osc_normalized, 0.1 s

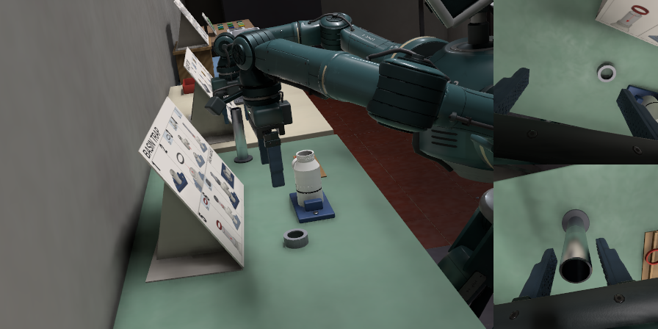R 461 -563 129, 0 0 -100, -100 0 0, 50. L 462 92 206, 0 0 -100, 0 -100 0, 110. Base. Camera 580 1056 569, -7 -94 -34, -98 13 -15

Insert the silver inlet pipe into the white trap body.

[0.000, 0.000, 0.000, 0.000, 0.000, 0.000, 0.58, 0.000, 0.000, 0.000, 0.000, 0.000, 0.000, -1.00, 0.000, 0.000, 0.000]
